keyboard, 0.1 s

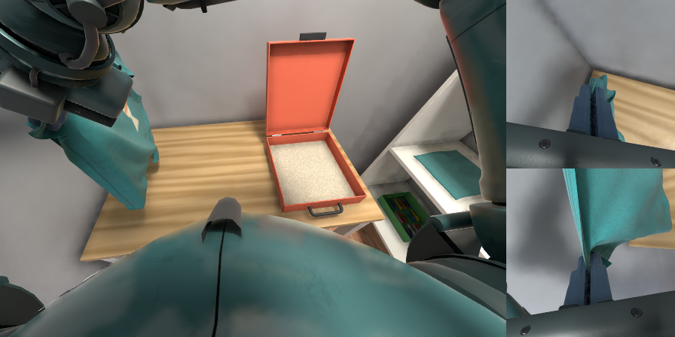R -261 132 181, -76 64 12, 65 74 19, 3. L -379 137 519, -50 74 45, 87 42 26, 4. Base. Camera 534, 0 80 60, 100 0 0

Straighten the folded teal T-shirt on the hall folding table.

R> d1 f7 s2 e1 z2 L> d9 f9 w1 e1 l1
